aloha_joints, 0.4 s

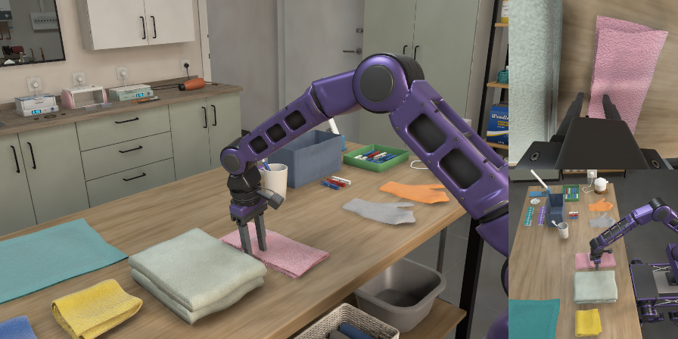R joints 0 43 11 83 -18 57 14, 592 42 22, 0 -14 -99, 8 -99 14, 36. Torso joints 54. Camera -108 663 554, 70 -63 -33, -68 -74 -4
[-0.004, 0.752, 0.195, 1.441, -0.322, 1.003, 0.252, 0.45, 0.054]

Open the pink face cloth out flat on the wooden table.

[-0.006, 0.768, 0.191, 1.443, -0.326, 0.986, 0.256, 0.45, 0.054]
